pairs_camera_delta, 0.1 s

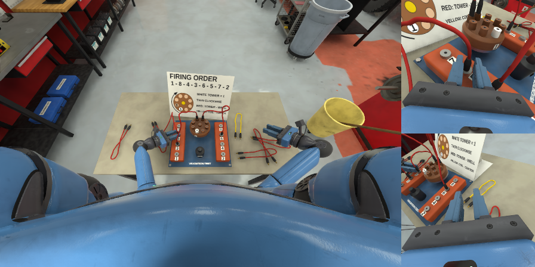R 348 -24 698, -61 -38 69, 73 -61 31, 23. L -151 1 841, 77 -32 55, 57 73 -37, 23. Base. Head 0 63. Camera 832, 0 -45 -89

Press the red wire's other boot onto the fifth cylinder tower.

R: position x=+0 y=+0 z=+1 | L: position x=-4 y=+2 z=-3 grip=+6
